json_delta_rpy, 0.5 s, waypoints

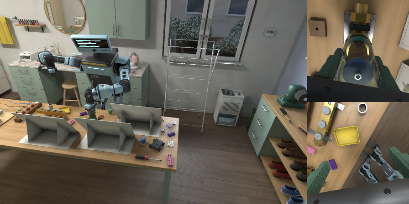R 406 -288 324, 0 -1 -100, -71 -70 0, 110. L 531 136 106, 0 0 -100, 100 -5 0, 56. Base. Camera 1709 948 1057, -84 -19 -52, -24 97 3

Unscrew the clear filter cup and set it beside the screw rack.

{"right": {"position": {"x": 0.7, "y": -0.3, "z": -0.6}}, "left": {"position": {"x": 0.1, "y": -1.0, "z": 3.1}, "rotation": {"roll": 0.0, "pitch": 0.0, "yaw": 16.3}, "grip": 0.42}, "base": {"forward": 0.0, "left": 0.2, "turn_left": 0.0}}
